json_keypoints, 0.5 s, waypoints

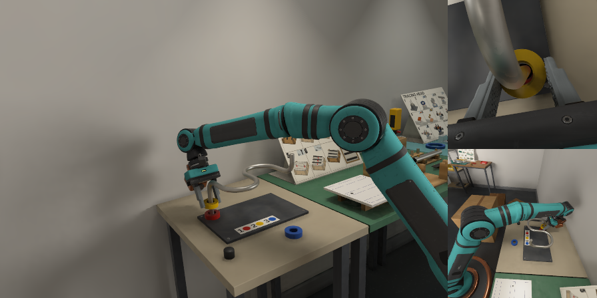R 852 31 65, -39 21 -90, 48 88 0, 50. Camera 251 832 501, 53 -81 -25, -84 -53 -9
{"arm": {"points": [899.0, 5.0, 172.0, 835.2, 0.1, 64.6, 868.9, 61.2, 64.5]}}

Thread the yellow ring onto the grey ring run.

{"arm": {"points": [908.6, -1.3, 144.9, 835.6, 0.5, 44.0, 867.8, 59.1, 43.9]}}
